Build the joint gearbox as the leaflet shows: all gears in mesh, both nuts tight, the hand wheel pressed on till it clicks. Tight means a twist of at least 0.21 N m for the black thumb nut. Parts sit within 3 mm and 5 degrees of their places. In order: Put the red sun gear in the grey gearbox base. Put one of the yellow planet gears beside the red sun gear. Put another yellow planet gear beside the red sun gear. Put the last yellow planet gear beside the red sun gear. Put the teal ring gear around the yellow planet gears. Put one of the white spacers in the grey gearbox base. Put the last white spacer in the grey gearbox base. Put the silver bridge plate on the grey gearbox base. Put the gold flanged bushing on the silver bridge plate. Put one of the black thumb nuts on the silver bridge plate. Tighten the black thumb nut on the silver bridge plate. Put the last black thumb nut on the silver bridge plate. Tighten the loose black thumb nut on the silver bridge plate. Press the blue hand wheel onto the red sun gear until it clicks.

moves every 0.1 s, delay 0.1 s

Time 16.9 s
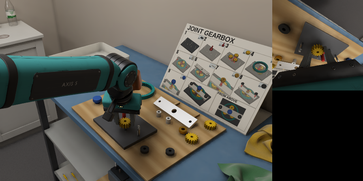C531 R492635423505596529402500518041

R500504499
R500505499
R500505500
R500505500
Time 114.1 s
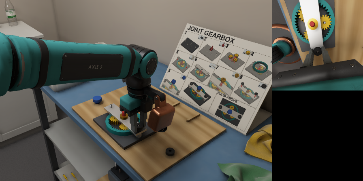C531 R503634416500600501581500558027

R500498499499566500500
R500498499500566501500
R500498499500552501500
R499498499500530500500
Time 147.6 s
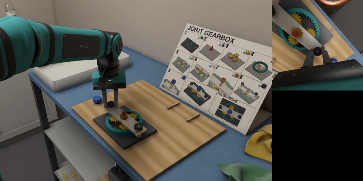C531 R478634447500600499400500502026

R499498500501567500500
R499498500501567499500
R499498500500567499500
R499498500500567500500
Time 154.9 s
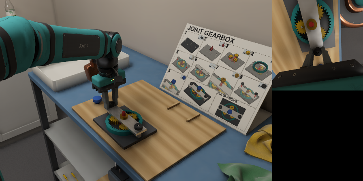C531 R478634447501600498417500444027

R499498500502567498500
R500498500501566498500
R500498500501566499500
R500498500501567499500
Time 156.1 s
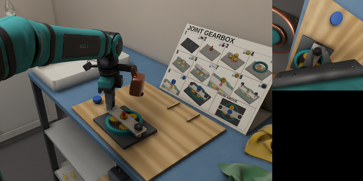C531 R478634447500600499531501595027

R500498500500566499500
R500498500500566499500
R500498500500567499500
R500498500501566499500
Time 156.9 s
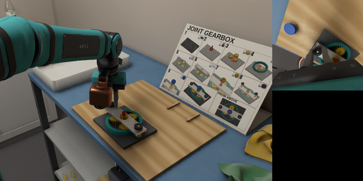C531 R478634447500600499599499487027

hold
R500497499500500500515
R500497499500500500509
R499498499
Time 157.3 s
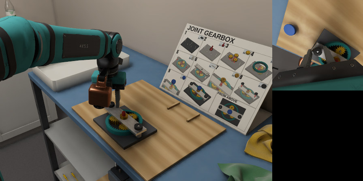C531 R478633447500600499599499486041

R499499499500485500500
R499499499500463500500
R500499499500445501500
R500499499500437501500
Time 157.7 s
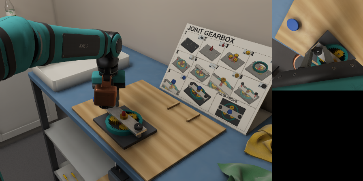C531 R478633447500600499599500513035

R500499500500434501500
R500499500500434500500
R500499499500434500500
R500499499500434501500
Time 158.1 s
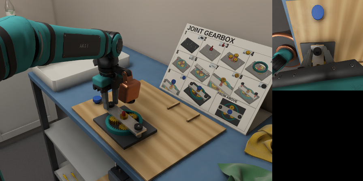C531 R478633448500600499559501581035

R499499499500434501500
R499499499500434501500
R499499499500434501500
R500499499500434501500
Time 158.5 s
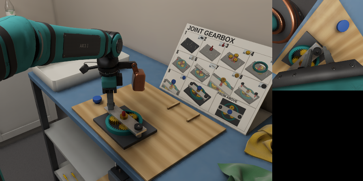C531 R478633448500600498481502598035

R500499499501434501500
R500499499501434501500
R500499499501434501500
R500499499500434500500
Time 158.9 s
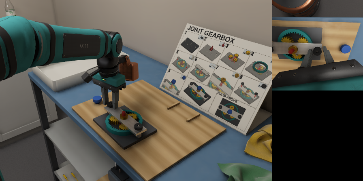C531 R478633447500600499415501553035

R500499499500434500500
R500498499500434501500
R500498499500434501500
R500499499500434501500
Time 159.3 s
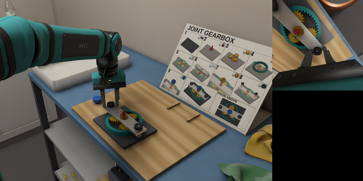C531 R478633448501600499404500474035

R500499499500434501500
R500499499499434501500
R500499499499434501500
R500499499500434501500
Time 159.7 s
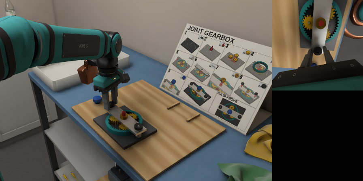C531 R478633447501600499454499411035

R500499499500434501500
R500499499500434501500
R500499499500434500500
R500499500500434500500
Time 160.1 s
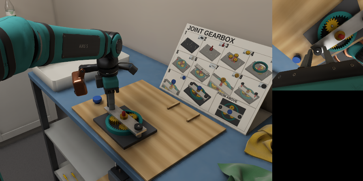C531 R478633447500600499534499406035

R499499499500448500500
R499499499499470500500
hold
hold
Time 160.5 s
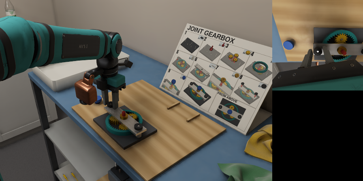C531 R478633447501600499579499439035

hold
R500499499500501500486
hold
hold
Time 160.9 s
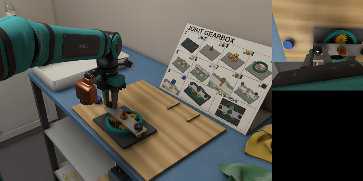C531 R478633447501600499579499439028

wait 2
R500499500500514500490
R500499500501536500500
R500499500501555499500
R500499500501564499500
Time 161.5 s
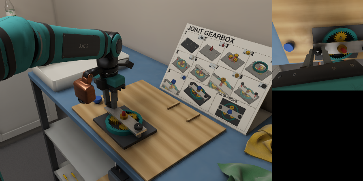C531 R478633447500600499568499426027

R500499500501566499500
R500499500501567499500
R500499500501567499500
R500498500501566499500
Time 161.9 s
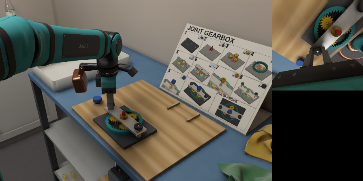C531 R478634447501600499494499400027

R500498500501566499500
R500498500501566499500
R500498500501567498500
R500498500501567498500
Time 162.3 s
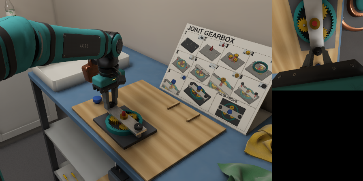C531 R478634447500600498423499436027

R500498500501566498500
R500498500501566498500
R500498500501566498500
R500498500501567498500
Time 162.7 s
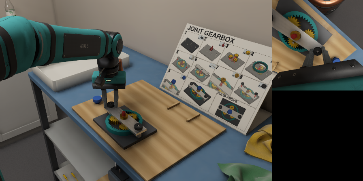C531 R478634447500600498401500513027

R500498500501567498500
R500498500500566498500
R500498500500566498500
R500498500500566499500
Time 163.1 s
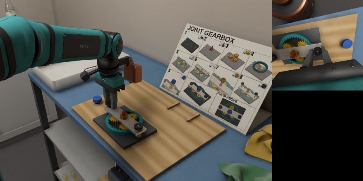C531 R478634447500600499442501582027

R500498500500567499500
R500498500500567499500
R500498500500566499500
R500498500500566499500
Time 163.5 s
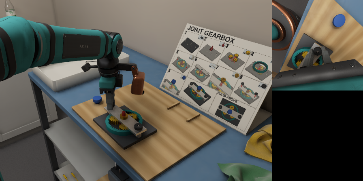C531 R478634447500600499521501598027

R500498500500566499500
R500498500500567499500
R500498500500566499500
R500498500501566499500
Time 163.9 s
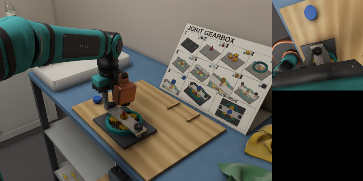C531 R478634447500600499586500552027

R500498500501552499500
R500498500501530499500
hold
hold
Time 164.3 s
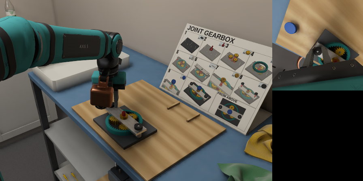C531 R478634447500600499599500489027

hold
R500498500500500500514
R500498500500500499508
hold
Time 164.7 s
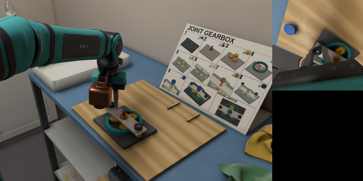C531 R478634447500600499599500487031

hold
hold
R500499499500486500500
R499499499500464501500
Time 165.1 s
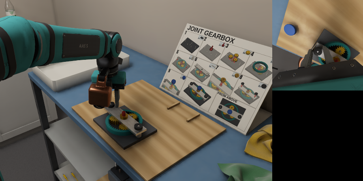C531 R478633448501600499599499487035

R499499499500445501500
R500499499500436501500
R500499499500434501500
R500499499500434501500
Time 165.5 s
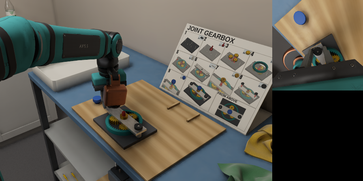C531 R478633448500600499591500542035

R499499499501434500500
R499498499501434500500
R499498499501434500500
R500499499500434501500
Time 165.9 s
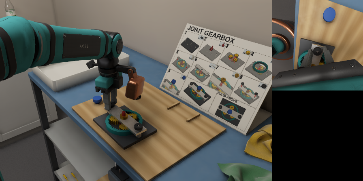C531 R478633448500600499531501595035

R500499499500434501500
R500499499500434501500
R500499499501434500500
R500499499501434501500
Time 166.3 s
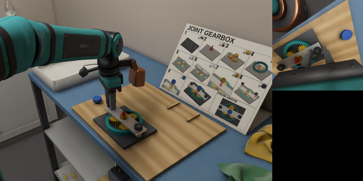C531 R478633448499600499452501588035

R500499499500434501500
R500499499500434501500
R499499499500434501500
R499499499501434501500
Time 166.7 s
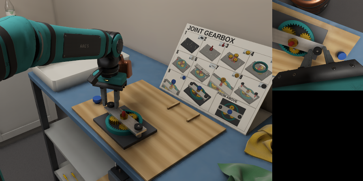C531 R478634448500600498403500524035

R500498499500434501500
R500499499500434501500
R500499499500434501500
R500499499500434501500
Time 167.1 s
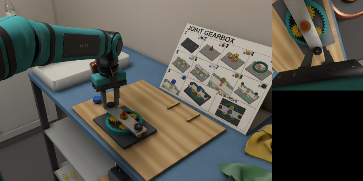C531 R478633447500600498416499445035

R500499499500434501500
R500499499500434501500
R500499499500434501500
R500499499500434501500
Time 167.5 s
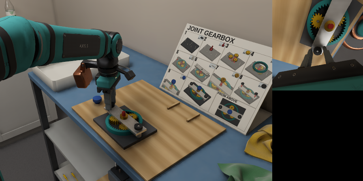C531 R478634447500600499483499401035

R500499500500434500500
R500499500500434500500
R500498499500448500500
R500498499500471500500
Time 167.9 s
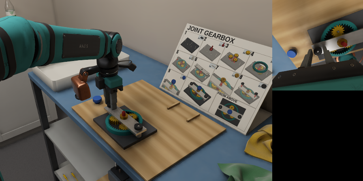C531 R478634448501600499561499421035

R500499499500490500500
R499499499500498500500
hold
R500499499
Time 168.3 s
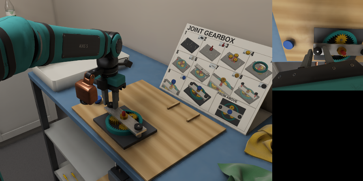C531 R478633447501600499579499439035

R500499499500500500465
hold
hold
hold
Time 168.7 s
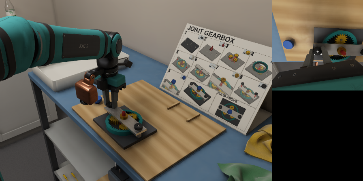C531 R478633447501600499580499439026

R500499499500501500500
R500499499500514500500
R500499499500534500500
R499499500500551500500
R499499500500559499500
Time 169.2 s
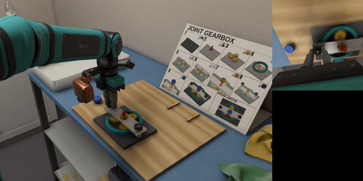C531 R478633447500600499562499422026

R499499500500561499500
R499499500501561499500
R499499500501561500500
R499499500501561500500
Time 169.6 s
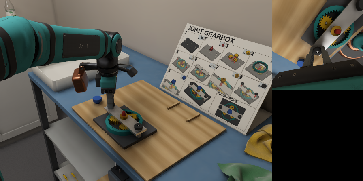C531 R478634447501600498492498400026

R500499500501561499500
R500498500501561499500
R500498500501561499500
R500498500501561499500
